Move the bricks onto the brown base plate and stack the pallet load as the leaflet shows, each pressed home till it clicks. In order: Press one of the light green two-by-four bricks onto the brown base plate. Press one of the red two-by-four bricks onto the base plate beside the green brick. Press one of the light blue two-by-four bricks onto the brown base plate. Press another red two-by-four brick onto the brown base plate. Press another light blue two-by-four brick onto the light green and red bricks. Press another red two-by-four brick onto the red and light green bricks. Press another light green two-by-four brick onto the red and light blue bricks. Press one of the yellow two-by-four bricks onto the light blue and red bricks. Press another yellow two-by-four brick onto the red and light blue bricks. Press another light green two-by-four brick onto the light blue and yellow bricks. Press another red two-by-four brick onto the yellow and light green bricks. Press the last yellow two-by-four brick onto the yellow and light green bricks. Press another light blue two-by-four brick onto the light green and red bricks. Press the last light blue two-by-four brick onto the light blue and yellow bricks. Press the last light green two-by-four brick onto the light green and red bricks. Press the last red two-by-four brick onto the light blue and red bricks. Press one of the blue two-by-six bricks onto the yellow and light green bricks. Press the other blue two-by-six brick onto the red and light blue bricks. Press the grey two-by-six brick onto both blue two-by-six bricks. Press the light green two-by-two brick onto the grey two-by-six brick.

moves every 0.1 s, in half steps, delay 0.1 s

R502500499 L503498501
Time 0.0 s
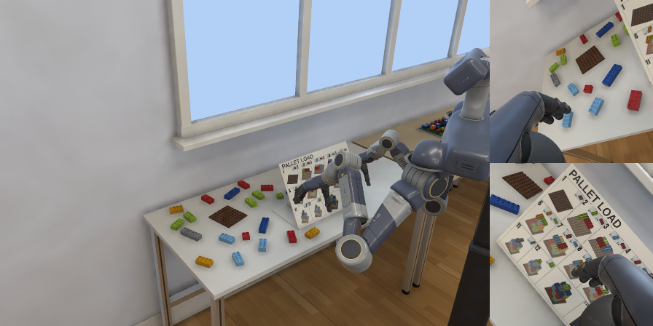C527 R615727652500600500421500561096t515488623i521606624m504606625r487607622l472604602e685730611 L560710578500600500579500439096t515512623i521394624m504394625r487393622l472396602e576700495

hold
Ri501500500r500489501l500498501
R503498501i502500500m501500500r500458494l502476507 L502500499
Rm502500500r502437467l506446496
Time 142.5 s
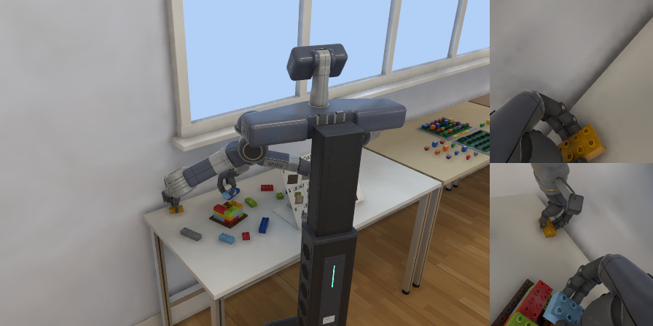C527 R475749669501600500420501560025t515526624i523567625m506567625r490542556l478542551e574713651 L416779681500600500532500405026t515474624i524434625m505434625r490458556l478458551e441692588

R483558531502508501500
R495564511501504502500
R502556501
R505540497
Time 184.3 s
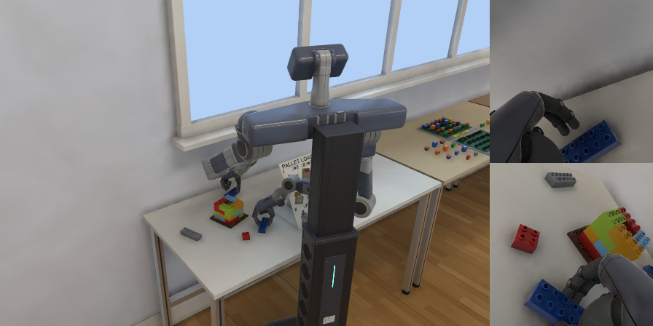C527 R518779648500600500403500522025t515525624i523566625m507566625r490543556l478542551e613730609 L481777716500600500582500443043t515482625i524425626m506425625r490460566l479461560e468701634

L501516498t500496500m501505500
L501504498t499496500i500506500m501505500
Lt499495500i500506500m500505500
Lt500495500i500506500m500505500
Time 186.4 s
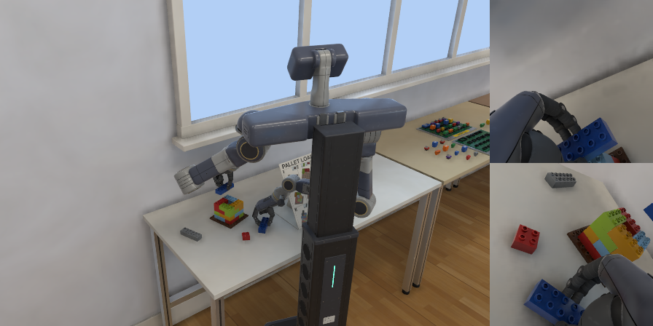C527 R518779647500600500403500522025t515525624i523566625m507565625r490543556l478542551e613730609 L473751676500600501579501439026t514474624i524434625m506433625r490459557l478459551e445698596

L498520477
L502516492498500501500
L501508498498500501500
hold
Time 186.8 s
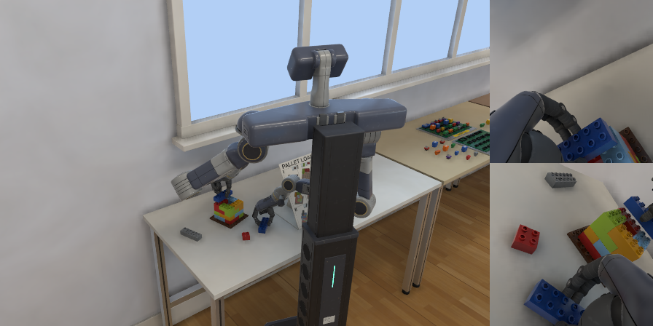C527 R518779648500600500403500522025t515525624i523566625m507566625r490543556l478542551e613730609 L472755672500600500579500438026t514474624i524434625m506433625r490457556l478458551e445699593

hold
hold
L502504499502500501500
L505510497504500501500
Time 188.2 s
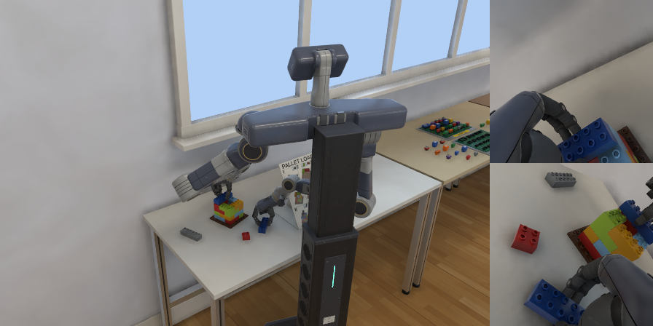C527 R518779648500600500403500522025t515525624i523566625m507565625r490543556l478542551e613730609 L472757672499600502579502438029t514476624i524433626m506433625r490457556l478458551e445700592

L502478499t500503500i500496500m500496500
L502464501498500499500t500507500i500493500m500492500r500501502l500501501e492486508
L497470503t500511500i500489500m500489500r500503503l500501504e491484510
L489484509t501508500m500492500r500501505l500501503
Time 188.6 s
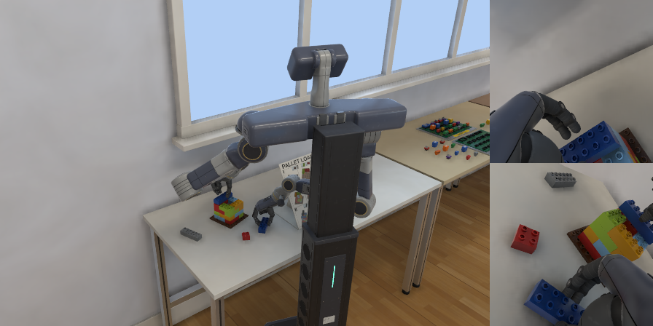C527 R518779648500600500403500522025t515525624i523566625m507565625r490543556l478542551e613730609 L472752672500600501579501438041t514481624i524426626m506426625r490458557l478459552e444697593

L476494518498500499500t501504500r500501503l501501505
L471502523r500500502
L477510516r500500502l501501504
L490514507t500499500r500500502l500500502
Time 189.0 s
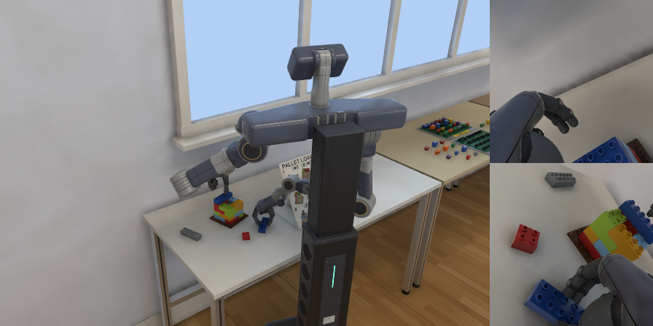C527 R518779648500600500403500522025t515525624i523566625m507565625r490543556l478542551e613730609 L467752676500600500579500438053t515487624i524420626m506420625r490459561l479460557e443696594

L499520502r500500502l500500502
L502526501r500500502
L503532497r500500502
L501542496r500500502e506510502
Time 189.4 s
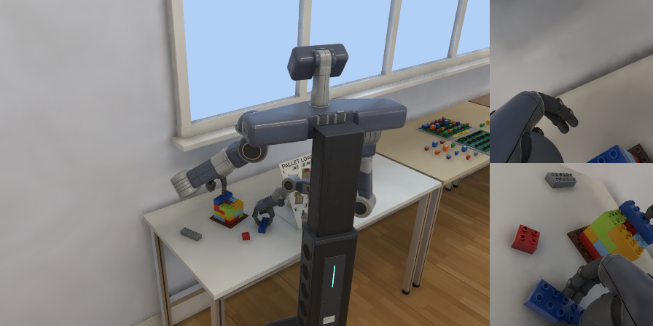C527 R518779647500600500403500522025t515525624i523566625m507566625r490543556l478542551e613730609 L466755677501600501578500438053t514488624i524419626m506420625r490459564l478461560e444697594

L501542496
Lt502498501
R497500503 Lt503499502
Lt503499502
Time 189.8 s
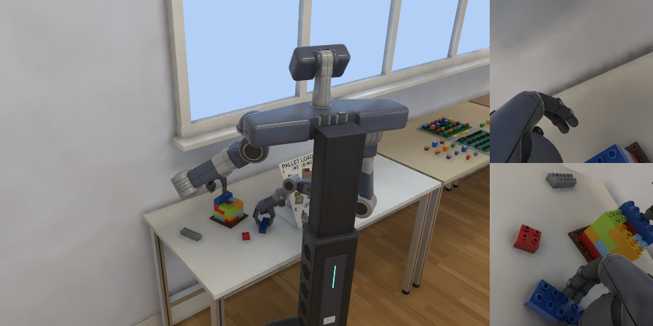C527 R518779647500600500403500522025t515525624i523566625m507566625r490543556l478542551e613730609 L466755677503600500578498438053t513487623i524419626m506420625r490459566l478461560e444697594

hold
L501542496t504498502
L501544496
L501546496
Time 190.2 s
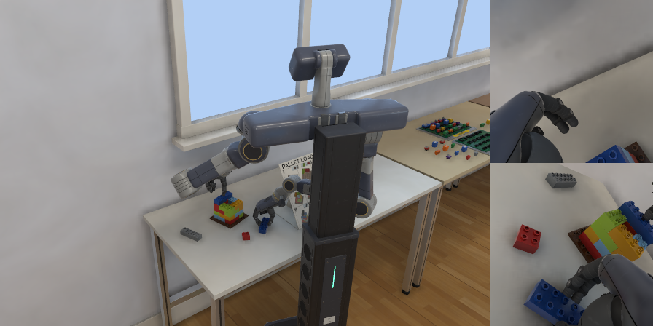C527 R518779647500600500403500522025t515525624i523566625m507566625r490543556l478542551e613730609 L466755677503600500578497438052t514486624i524419626m506420625r490459566l478461560e444697594

Lt505499502
hold
hold
R483468510500506500500 L501514496
R464434519500512500500 L501482496t505500501
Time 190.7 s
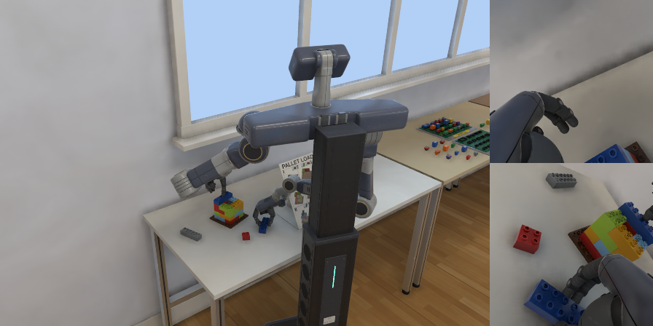C527 R518778647500600500403500523025t515525624i523566625m507565625r490543556l478542551e613730609 L466755677504600499578496438050t515485625i524419626m506420625r490459566l478461560e444697594

R442420529500520500500 L500450500t504502500r500501500e489482503
R429420532500528500500 L495428496502506507500t500502499
R421418532500532500500 L471430486503522505500t497501499
R416420533500532500500 L444442476502538501500
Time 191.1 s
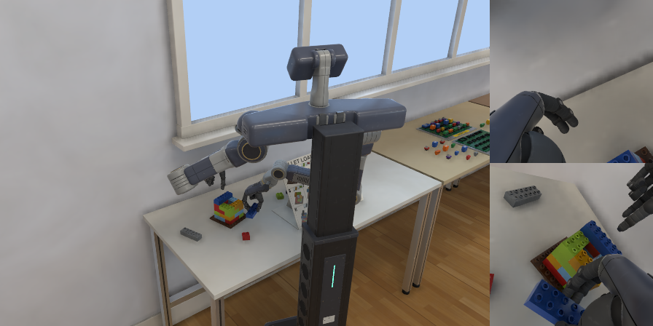C527 R502759655500600500409500542025t515525624i523566625m507565625r490543556l478542551e601727637 L463743676500600500574500432052t517486625i524419626m506420625r490460566l478461560e440690591

R414432534500532500500 L425464471500550500500e472428401
R421452532499532502500 L419486469500554500500e482426401
R448496521499520502500 L420498467501556498500t499500500e490420416
R483536510499508502500 L426500467502556499500e494414434
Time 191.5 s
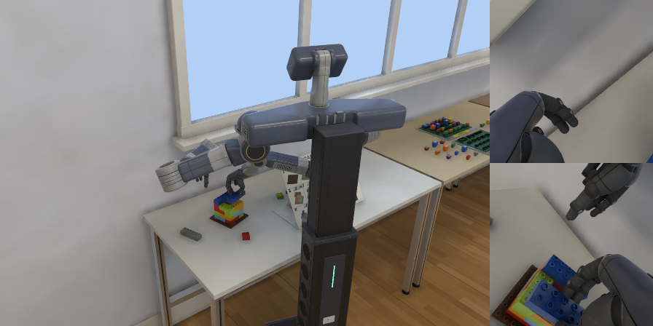C527 R485750661501600500420501560025t515525624i523566625m507565625r490543556l478542551e582718649 L445739670500600499541499409052t516486625i524419626m506420625r490460566l478461560e435674571

R501538502 L445504466502550501500e495420457
R506522500 L463512463502542501500e498434477
R504510499 L472520459502538501500
L484534446502540501500
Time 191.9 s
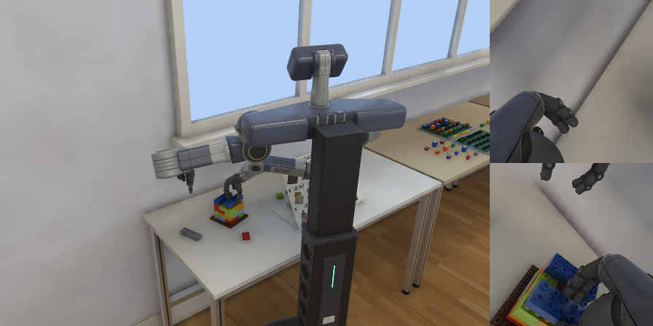C527 R485755662500600500421500561025t515525624i523566625m507565625r490543556l478542551e583719648 L436741663500600499511499401052t515487625i524419626m506420625r490460566l478461560e435661565

R501502498 L501546436500544500500
L510556426500548500500e534568447
L517564417502554501500e538570453
L519568416502556501500e539566463
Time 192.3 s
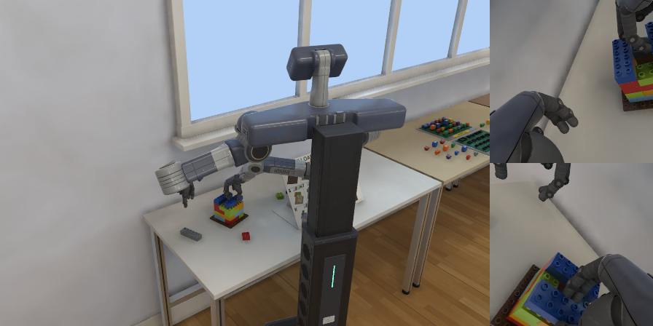C527 R484756662500600500421500561025t515525624i523566625m507565625r490543556l478542551e583719648 L436754645500600500472500404052t515487625i524419626m506420625r490460566l478461560e442673551

L518568422500552500500e533558478
L513566439500540500500e522546494
L508562465499524502500
L505542483498512501500
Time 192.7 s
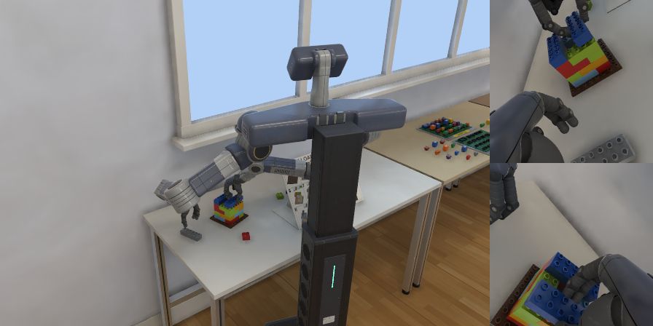C527 R484756662500600500421500561025t515525624i523566625m507565625r490543556l478542551e584719648 L439769633500600501446501416052t515487625i524419626m506420625r490460566l478461560e448684549

L504516495
L502502499
hold
hold
hold
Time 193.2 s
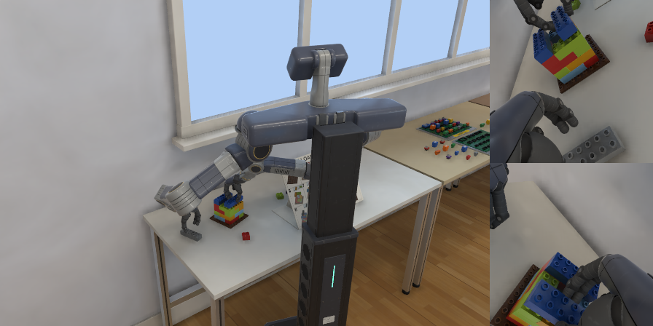C527 R484756662500600500421500561025t515525624i523566625m507565625r490543556l478542551e584719648 L439771632500600500444500417052t515487625i524419626m506420625r490460566l478461560e448685549

R504504499 L501514498t500495500i500505500m500505500
R504508499 L499532498
R504512499 L501534498t500495500i500505500m500505500
R502512499 L500528500502502501500t500495500i500506500m500505500
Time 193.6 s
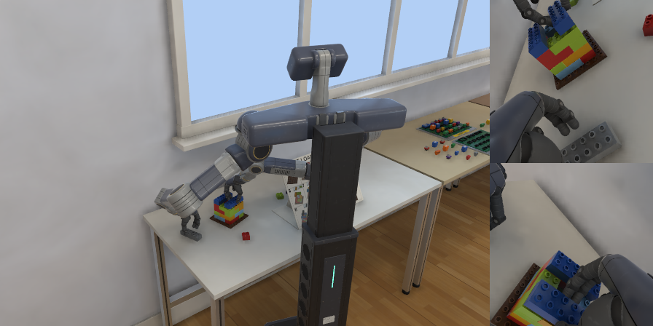C527 R485757662500600500421500561025t515525624i523566625m507565625r490543556l478542551e584720647 L439777632501600500444500417043t515482625i524424626m506425625r490460566l478461560e449689551

L501516498t500495500i500506500m500505500
Lt500496500i500506500m500505500
R502506499 Lt500495500i500507500m500505500
Lt500495500i500507500m500505500
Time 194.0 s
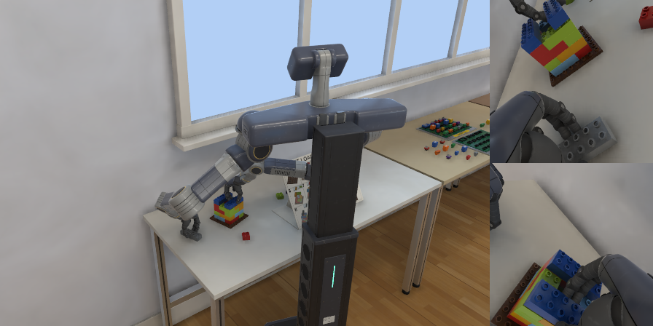C527 R485757662500600500421500561025t515525624i523566625m507565625r490543556l478542551e584720647 L439779632500600500443501418031t515477625i524432626m506431625r490460566l478461560e450691552

L502498501t500499500i500502500m500505500
Lt500492498i499505498m500503499
Lt502478494i499511497m499507497r500499498l501500498
Lt503467488i498516495m499513494r500500497
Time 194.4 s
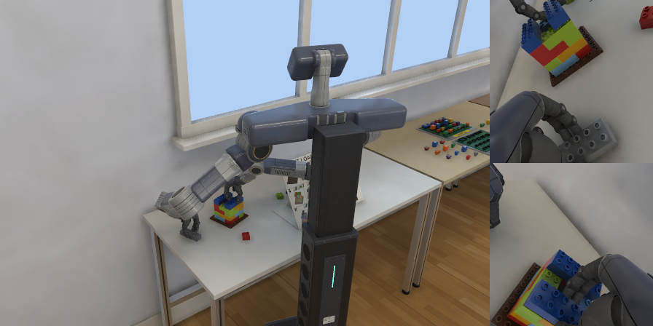C527 R485757662500600500421500561025t515525624i523566625m507565625r490543556l478542551e584720647 L439779632500600500443501418028t515476625i524434626m506433625r490460566l478461560e450691552

Rt502526492i500489497m499487495 Lt504465486i498518494m499515493r500500497l501500497
R502504499t500509498i500496499m499495499 Li497519493m499516493r500500497
R502500499t500499500i500501500m500501500 Lt504466487r500500497l500500498
Rt500498500i499502500m500502500 Lm500516493r500500497l500500498
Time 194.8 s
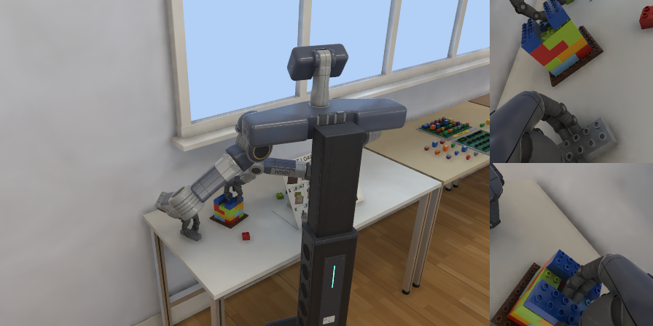C527 R485757662500600500421500561028t515523624i523567625m506566626r490543556l478542551e584720648 L438779632500600500443501418026t515474624i524434626m505434625r490460561l479461556e450691552

R502494499t500497500i499503500m501503500 Lr500500497l500500498
R505474497t500497500i499504500m500504500
R505456497t500490499i500512500m500512499r500500503l500498504 Lr500499498l500499498
R510466494t500491500i501510500m499511500r500499504l500499503
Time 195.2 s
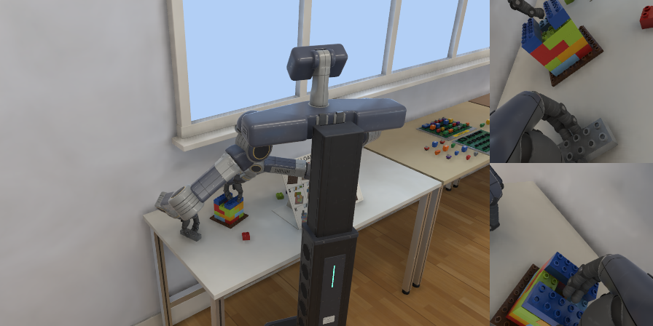C527 R485753662500600500421500561040t515518624i522573625m507573625r490542557l478541551e583719648 L438779632500600500443501418026t515474624i524434626m507434625r490460558l479460554e450690552

R516482488t500495500i501507500r500498507l501498505
R527494477r500500504l501499503 Lr499499499l500499498
R535502470r500500504
R529510477r500500502l500500502
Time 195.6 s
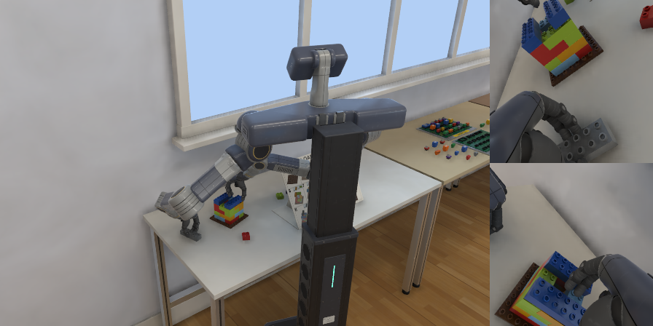C527 R490751658500600500421500561052t515513624i523580625m506580626r490541563l479539556e587722646 L438779632500600500443501418026t515474624i524434626m507434625r490459557l478459551e450690552

R516516488r500500502 Lr500499499l500499499
R505522495r500500502l500500502
R502526499
R502530499r500499501l501500502
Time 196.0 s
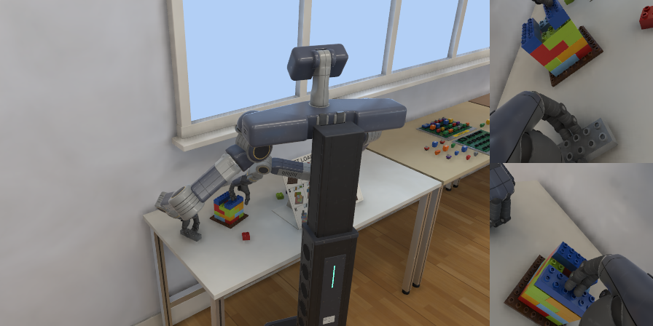C527 R491754656499600501421499561051t515513624i523579625m506579625r490541565l478539559e590723643 L438779632500600500443501418026t515474624i524434626m507434625r490458556l478458551e450690552

R505536497
R507536496m501503501
Ri501502501
Rm501503502
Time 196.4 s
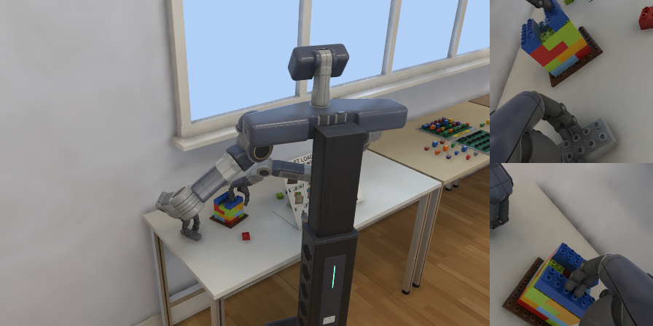C527 R491755657496600502421496561051t515513624i523579625m506579624r490540566l479539560e591724643 L439779632500600501443501418026t515474624i524434626m507434625r490458556l478458551e450691552

hold
R508532494i500503501
R508540494
R508550494m500504503
R510550494i501504502
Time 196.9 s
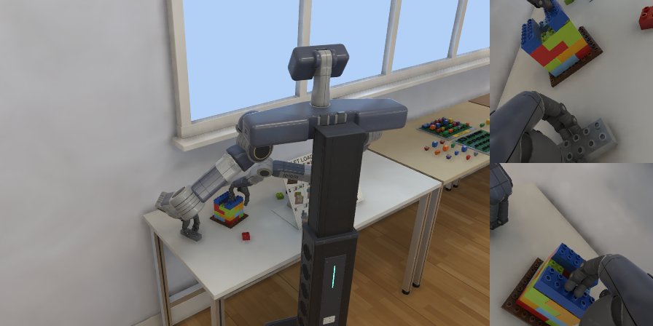C527 R491755657495600503421494561050t515513624i523578625m506578624r490540566l479539560e591724642 L439779632500600501443501418026t515474624i524434626m507434625r490458556l478458551e450691552

R510550494i501505502m501506503
Ri501507502m501507504
Rm501508503
R507542496i501508501m501509504 L497496503
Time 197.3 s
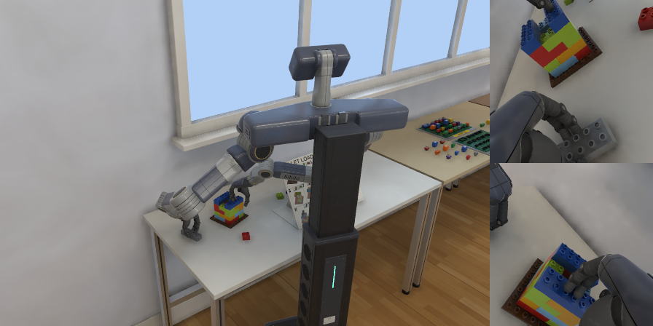C527 R491756657494600504421493561049t515513624i523577626m506577624r490540566l479539560e592724642 L439778631500600501443501418026t515474624i524434626m507434625r490458556l478458551e450691552

R507516496i502509501 L500466506e488472490
R510488494i502509500m501510503 L509432513e482450484
R526480474 L530416527498502499500
R549482451i500501500 L553412542t505466486r500499500
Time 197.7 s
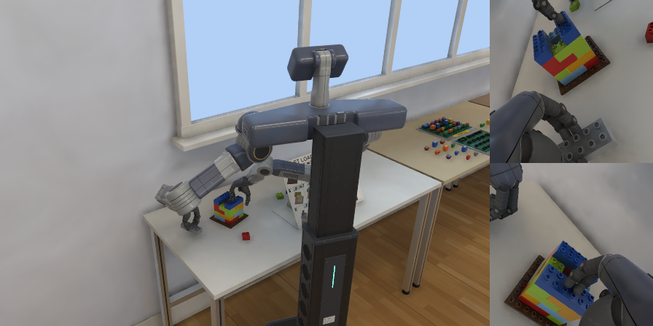C527 R494753654499600501421499561058t515513624i525586626m507587628r490540566l479539560e591725642 L441766635500600500443500418026t515474624i524434626m507434625r490458556l478458551e447682550

R571488433i499496500m500496498 L570414553500502500500
R578494422i499495500m499494498 L579420559502504501500e466452532
R573500425i499496499m499494498 L583434567
R561504436501500498500 L588450572500504500500
